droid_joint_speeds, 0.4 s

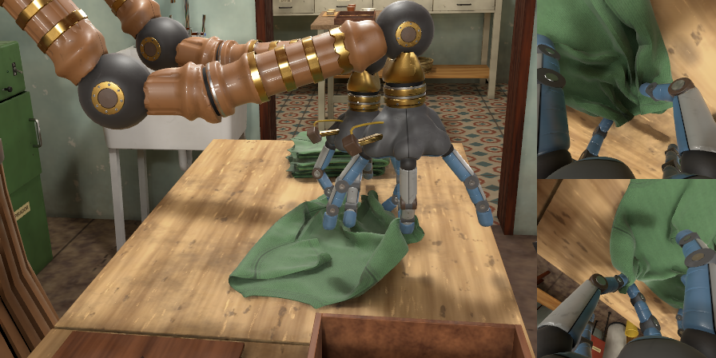R joints 3 31 -4 75 2 -103 -85, 770 -253 89, 5 -1 -100, 8 100 -1, 0, tips 0 -11 179, 116 0 177, 1 9 179, -116 0 177. L joints -19 32 -1 64 4 -96 8, 722 -1 19, -3 -4 -100, -98 21 2, 77, tips 0 45 178, 141 0 162, 1 -51 178, -142 0 161. Torso joints 484. Camera 611 -1205 500, -5 94 -34, 100 4 -3

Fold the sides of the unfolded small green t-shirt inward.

[-0.01, 0.13, 0.00, -0.30, 0.02, 0.13, 0.00, 1.00, 0.000, 0.000, 0.000, 0.000, 0.000, 0.000, 0.000, 0.000, 0.000, 0.000, 0.000, 0.000, 0.00, 0.04, 0.00, -0.07, -0.01, 0.02, 0.02, 0.49, 0.000, 0.031, 0.001, -0.002, 0.000, 0.001, -0.002, -0.015, 0.000, 0.000, 0.000, 0.000, 0.000]
